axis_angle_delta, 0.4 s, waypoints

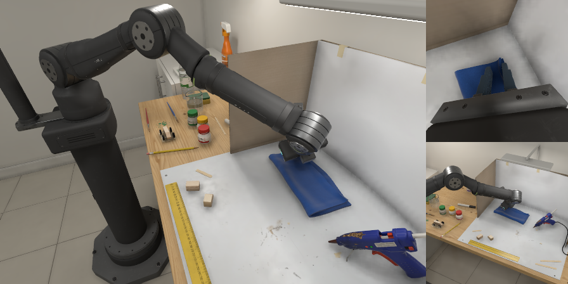R 629 -440 27, 40 53 -74, 91 -23 33, 23. Camera 229 -895 472, 23 79 -57, 94 -33 -6

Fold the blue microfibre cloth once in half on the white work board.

position: -1.1 -0.8 3.6; rotation: -0.72 0.40 -0.57 0.2; gripper: 2.8
